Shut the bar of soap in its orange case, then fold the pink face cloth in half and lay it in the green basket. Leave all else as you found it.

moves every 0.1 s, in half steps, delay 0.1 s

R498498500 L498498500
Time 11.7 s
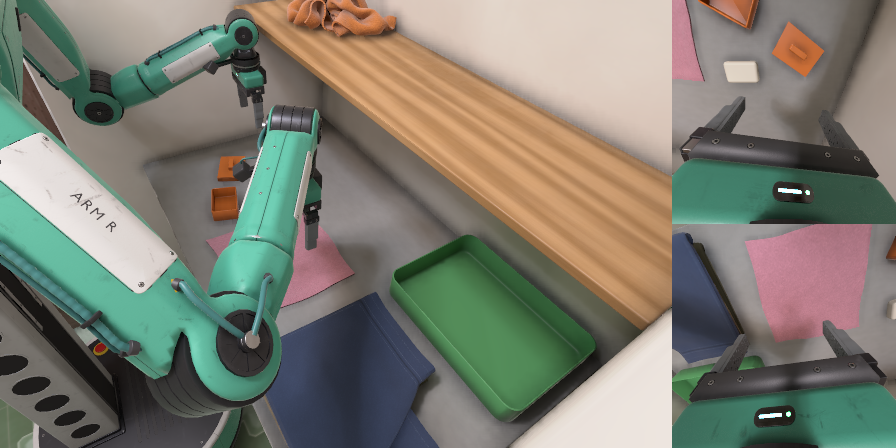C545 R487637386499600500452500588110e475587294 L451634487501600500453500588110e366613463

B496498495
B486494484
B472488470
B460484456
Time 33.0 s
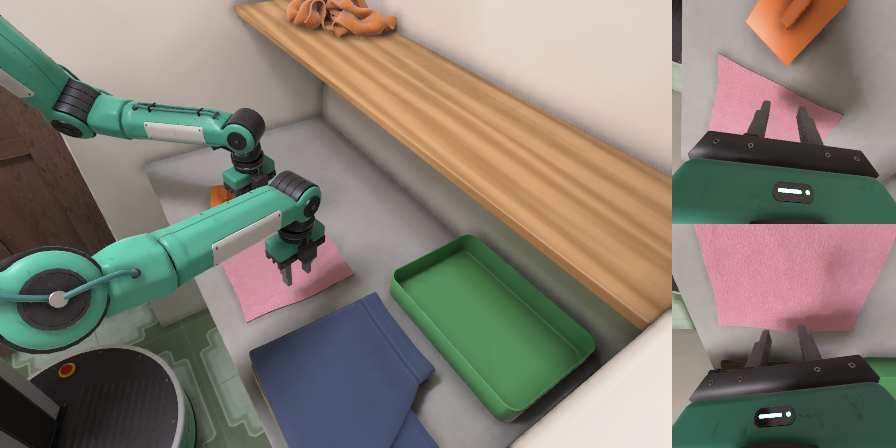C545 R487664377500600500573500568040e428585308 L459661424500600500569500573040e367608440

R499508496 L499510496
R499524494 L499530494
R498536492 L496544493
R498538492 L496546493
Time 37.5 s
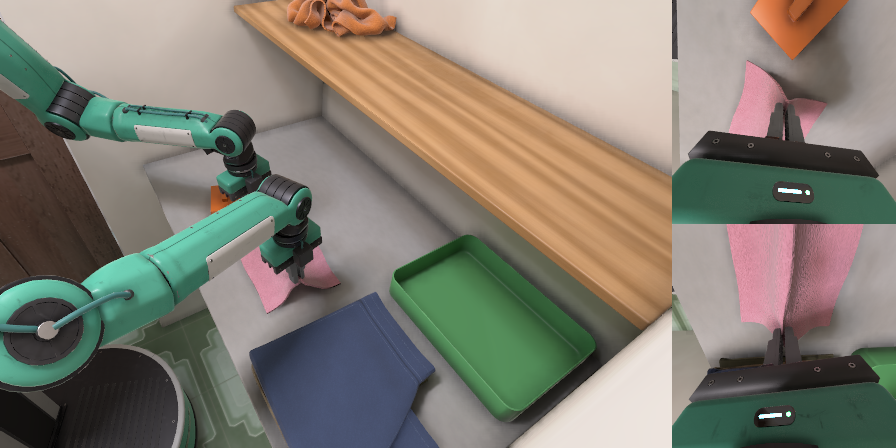C545 R487660374509600504573491568005e430587296 L459658421510599504568490573005e362609441

R503426475511500475500e499506431 L502428461510496473500
R509430457511494477505e498502418 L501436440511492477500
R513434440511486477500e498496406 L499440420512488479500
R519438426513484477500 L499444410511486477500
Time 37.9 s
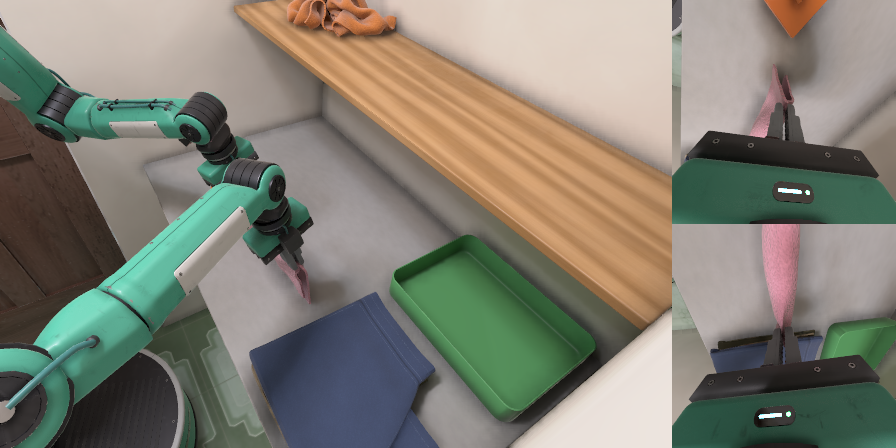C545 R487646370525596510569475567005e431588279 L459643415527596511563474573004e359611439

R519444420511484477500 L499450410512486479500
R519446420511484477500 L498450408510486479500
R520446422512484479500 L499448410510486479500
R518446424512484479500 L498450415510486479500
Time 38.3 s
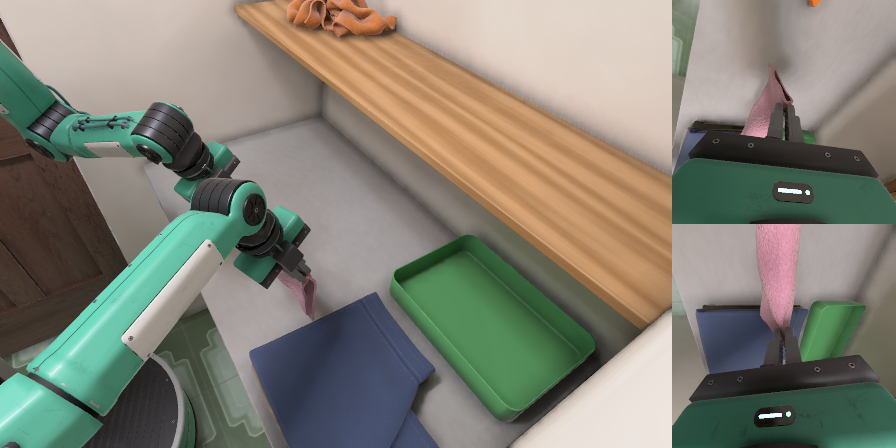C545 R492631352541588524553455572005e428584255 L459630393541588524547457577004e361614426

R517448427510486479500 L496452417510486479500
R514454435508488482500 L496456425510488481500
R512462450507488486500 L497464439507490486500
R508472463506492489500 L497474458504492489500
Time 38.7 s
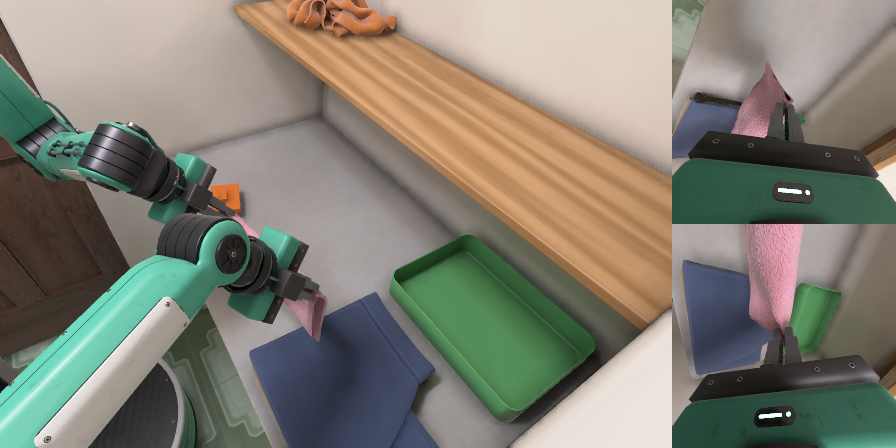C545 R496621338549580534540444573005e424578236 L459621376550580533534447578004e366614412

R504482479505496493500 L498484474502494491500
R500490492501498496500 L497492488
hold
hold
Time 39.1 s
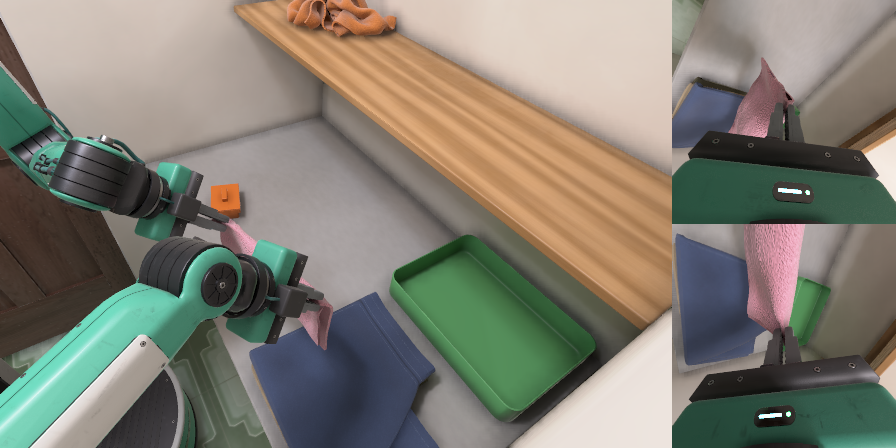C545 R498616330553575540532439572005e421575228 L459616367554575539525442577004e368614405

L498498502502500500500
hold
hold
hold
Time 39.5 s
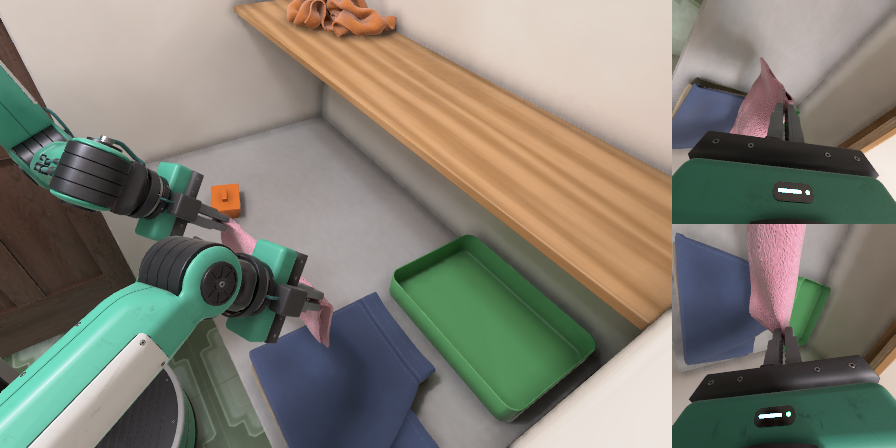C545 R498616330553575540531439573005e421575228 L459616367554575539525441577004e369614405

L495498503
R497500505 L495500505
L497500505
hold
